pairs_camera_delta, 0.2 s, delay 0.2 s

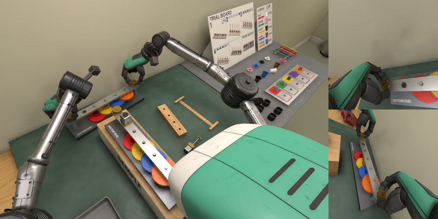R -130 -121 793, -8 66 75, -100 -7 -4, 21, tips 15 28 124, 24 64 125, 7 64 125, -10 40 61, -21 39 55. L -335 23 645, -8 66 75, 93 31 -17, 20, tips 15 -28 124, 24 -64 125, 7 -63 125, -10 -40 60, -21 -40 54. Base. Camera 621, 8 -66 -75

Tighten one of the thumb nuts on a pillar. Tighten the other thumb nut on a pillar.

R: position x=+0 y=+0 z=+0 rotation rx=-2.9 ry=+24.5 rz=+27.8 grip=-15 thumb thumb_x=+2 thumb_y=+15 thumb_z=-4 index index_x=-1 index_y=-6 index_z=-2 middle middle_x=-1 middle_y=-7 middle_z=-2 ring ring_x=+0 ring_y=+1 ring_z=-4 little little_x=+0 little_y=+1 little_z=-3 | L: position x=+1 y=-1 z=+1 rotation rx=-3.2 ry=+27.4 rz=+31.0 grip=-15 thumb thumb_x=+2 thumb_y=-17 thumb_z=-5 index index_x=-1 index_y=+9 index_z=-2 middle middle_x=+0 middle_y=+7 middle_z=-3 ring ring_x=+0 ring_y=-1 ring_z=-3 little little_x=+0 little_y=-1 little_z=-2 | base forward=+0 left=+0 turn_left=+0.0
